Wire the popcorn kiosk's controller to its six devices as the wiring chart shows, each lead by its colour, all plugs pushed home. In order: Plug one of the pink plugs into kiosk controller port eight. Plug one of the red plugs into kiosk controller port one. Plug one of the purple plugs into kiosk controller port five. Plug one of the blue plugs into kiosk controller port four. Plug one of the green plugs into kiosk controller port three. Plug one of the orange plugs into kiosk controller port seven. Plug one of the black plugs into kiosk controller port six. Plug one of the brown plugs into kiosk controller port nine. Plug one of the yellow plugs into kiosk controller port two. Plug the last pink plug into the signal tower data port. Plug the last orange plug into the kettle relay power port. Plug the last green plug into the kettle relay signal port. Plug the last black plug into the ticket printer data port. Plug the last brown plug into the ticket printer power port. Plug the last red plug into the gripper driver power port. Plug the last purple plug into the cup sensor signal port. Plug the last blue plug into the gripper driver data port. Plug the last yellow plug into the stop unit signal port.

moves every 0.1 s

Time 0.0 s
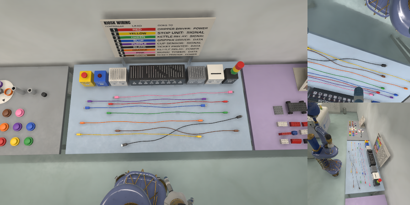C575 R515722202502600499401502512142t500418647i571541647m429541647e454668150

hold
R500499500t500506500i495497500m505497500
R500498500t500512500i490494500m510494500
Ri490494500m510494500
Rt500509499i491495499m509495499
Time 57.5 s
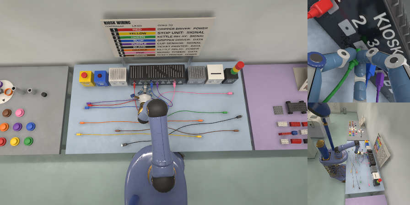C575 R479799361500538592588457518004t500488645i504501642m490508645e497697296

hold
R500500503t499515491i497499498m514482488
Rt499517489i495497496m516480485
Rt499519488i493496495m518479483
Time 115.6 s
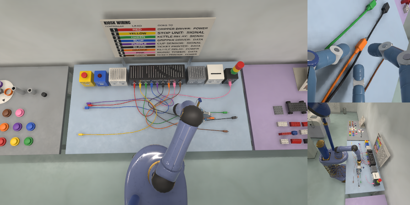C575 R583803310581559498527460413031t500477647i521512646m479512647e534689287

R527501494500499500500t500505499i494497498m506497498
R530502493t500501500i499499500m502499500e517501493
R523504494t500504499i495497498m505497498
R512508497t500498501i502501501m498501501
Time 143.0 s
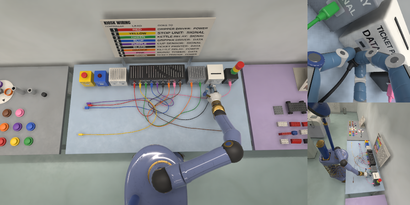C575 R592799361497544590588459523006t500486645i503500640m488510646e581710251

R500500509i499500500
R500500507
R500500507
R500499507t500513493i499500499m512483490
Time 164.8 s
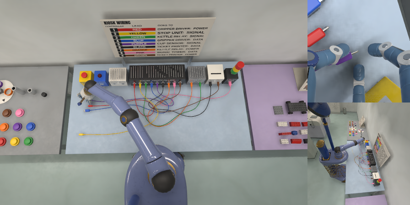C575 R374807342456590497452479585032t500476647i520512646m479512647e463730293

R502485497
R509487492500500506500e531481515
R518494486499500512500e552478521
R524497483499499516500e560484520
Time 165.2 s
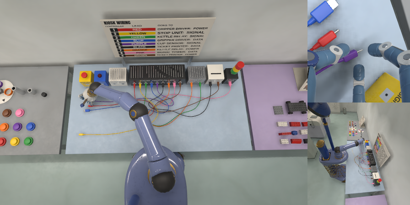C575 R378802338447584497455474586032t500476647i520512646m479512647e475721298

R525501482499499517500e561497516
R525502481499499518500
R525502481499499518500
R524502483499499518500
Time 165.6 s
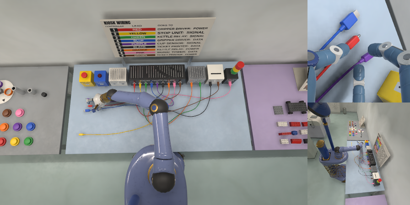C575 R388803330427569497462464585032t500476647i520512646m479512647e500722303

R521502485499499516500
R513502491499499510500
R504503497
R500503499
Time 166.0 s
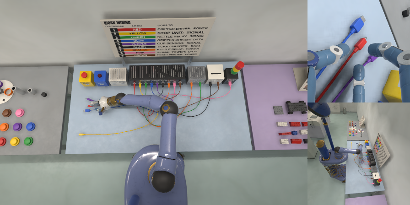C575 R393803327420559496466460585032t500476647i520512646m479512647e514731303

hold
hold
hold
R484506503500502500500t500502500i499499500m501499500
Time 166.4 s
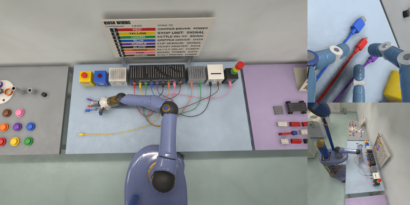C575 R393803327420559495466461585032t500476647i520512646m479512647e514732303

R470512506t500503499i497498499m504498499
R472516504500502500500t500501500i499499500m501499500
R483514501t500503499i497499499m503498499
R493508500t500500501i500500501m499500501
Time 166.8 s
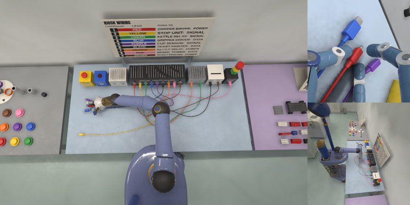C575 R383808328419559497468461586025t500480645i519511646m483511646e503737304

Rt500500502i499500501m500498501
Rt500504502i495497501m504495501
Rt500503501m503496500
Rt500503499i492495497m506494497
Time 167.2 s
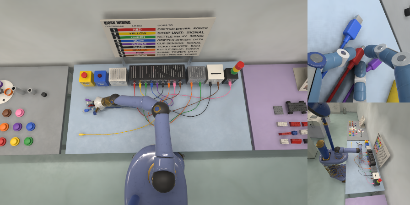C575 R382809329419559498469460586015t500487645i514508647m487510647e503737304

Rt500508496i485492492m513490492
R499500499t500512494i483490489m517487489
R499495499t500511495i487492492
R500489500i491495495m514488491
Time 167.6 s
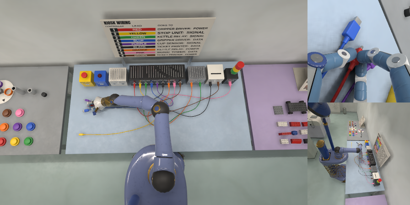C575 R382808328419559498468460586005t500488645i505502641m490509645e503736304

R500485500t500507497i497499499m509491495
R500489500t500507497
hold
hold
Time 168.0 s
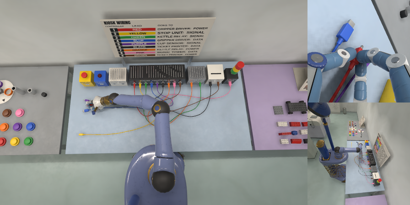C575 R382804328419559498468460586005t500487645i505502642m490510646e503733304

R503483500501505501500t500509495i495498497m511490492
R507469501501511501500t500511494i493496495m514488490
R514471502501517501500t500512493i491495494m515487489
R518480505500522502500t500514492i489494492m517486487
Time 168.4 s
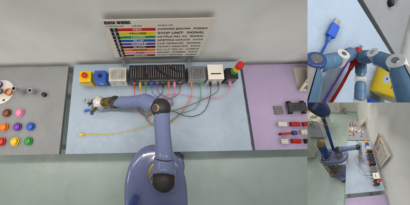C575 R386794330419557514486459590004t500488645i504502641m491509645e502715302

R522485509501525502500t500516491i487493491m520485485
R523488510501526502500t500517491i487493490m521484484
R524490510502526502500
R523492510502526502500
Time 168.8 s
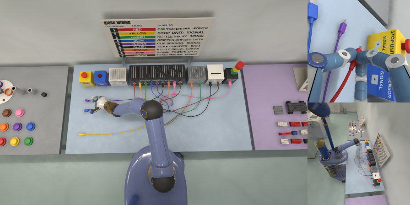C575 R396789335428554544522458588003t500489645i504502641m491510645e492693294

R522495510502526502500
R522499510502527501500
R522502510502526501500
R522504509502526501500i488493491m519483485
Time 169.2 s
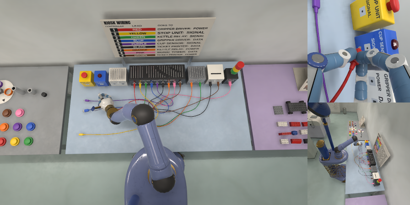C575 R407788341448550569554457572003t500489645i503502641m492510645e483688288

R521507509502527501500
R520509509502527501500
R520511509502526501500
R521513510502526501500
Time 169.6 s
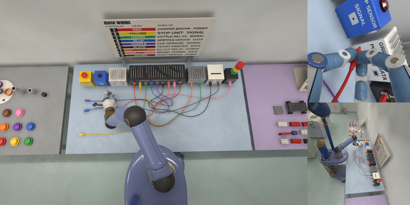C575 R418791347477547585578457545003t500488645i503502641m492510645e474691287

R519516513502524501500t500516491i489494492m517483486
R516519517502521501500
R509518520501513500500
R502514520
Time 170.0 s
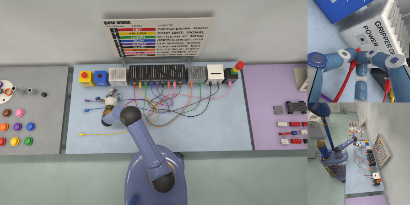C575 R424798355498545589587457523003t500488645i503502641m492510645e468701289

R500508513
hold
Rt500513492i493496495m513484489
Rt500510494i496498498m510485492
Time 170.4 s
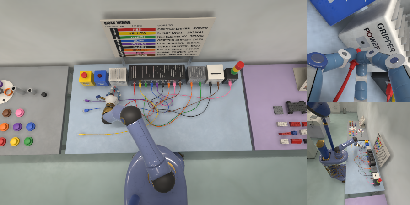C575 R424799357498545589587457523003t500488645i503501641m492510645e468703290

hold
Rt500512493m510485491
Ri495498497
R499500500
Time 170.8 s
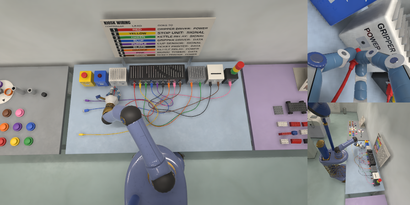C575 R424799357498545589587457523003t500488645i503501641m491509645e468703290

hold
hold
hold
R501501499507501501500
R501502500513502502500
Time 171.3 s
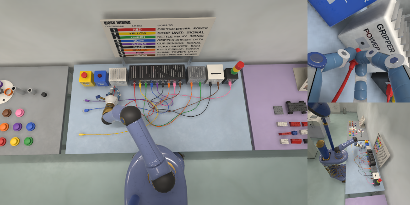C575 R424799357498544590587457523003t500488645i503501641m491509645e467705290

R500501502510501502500t500513493i495497497m512484490
R500500504t500515492i493496495m514482488
R500499505t500514492i494497496m512483489
R500500506t500513493i496498497m510484490
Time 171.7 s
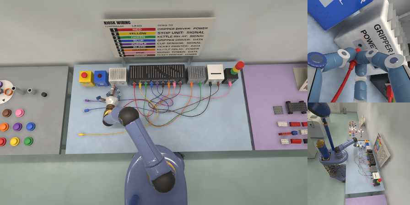C575 R424799358499533594589456517003t500488645i503501641m491509645e465709290

R500500507
R500500506m510484491
R500500505m512484490
Rt500516491i493496496m514482488
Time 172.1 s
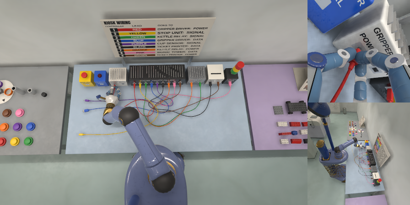C575 R424799360499533594588456517003t500488645i503501641m491509645e465709291

Rt500517490i491495494m516481486
Rt500518489i490494493m517481485
Rt500519488m518480484
R501501505i489494492m519480483
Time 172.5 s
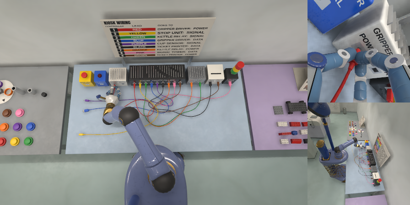C575 R424799360499533594588456517002t500488645i503501640m491509645e465709291

R501501507t500520488i489493492m519479483
R501501510m520479482
R501501512t500520488i489493492
R501501510
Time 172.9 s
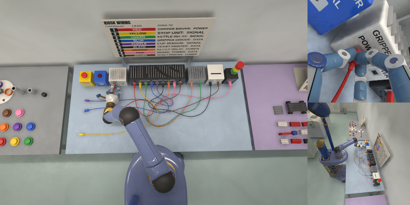C575 R424799362499533594588456517002t500488645i502501640m491509645e465710291

Rt500519489i486492489m523483482
R500502508
hold
Rt500514492i489494492m518486487
R501502505t500505498i496498498m507495497
R501502502t500499500i501500500m499500500
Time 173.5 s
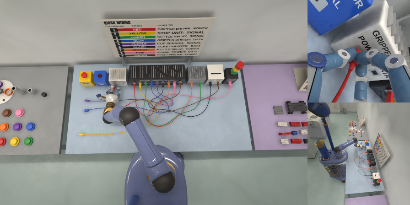C575 R424799362499533594588456517003t500488645i503501640m491510645e465710291

R501502502t500499500m499500500
R501501502t500498500i502501500m498500500
R501501500t500498500i502501500m498500500
R501498498t500498500i502502501m497500500
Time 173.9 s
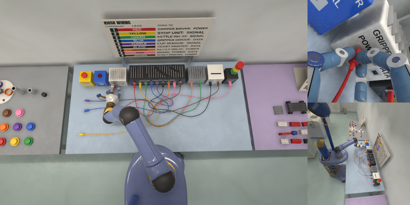C575 R424800362499534594588456517008t500485645i505502640m489511645e465710291

R500490491i502502501
R499481485500498499500t500498499m498501500
R492481482498489498500t500493500i510505503m494502501
R486485483497480498500t500494501i512507504m493501501
